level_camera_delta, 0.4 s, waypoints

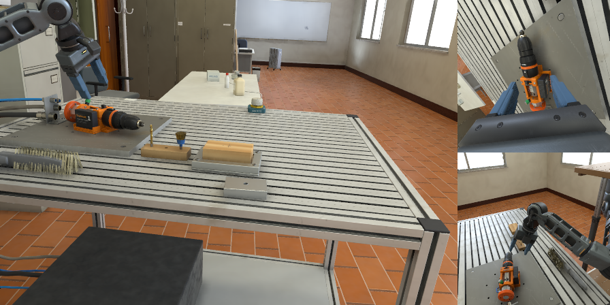R -367 182 1012, 20 90 40, -39 44 -81, 66. Camera 343, 1 33 94, 100 -4 0

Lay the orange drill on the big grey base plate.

done
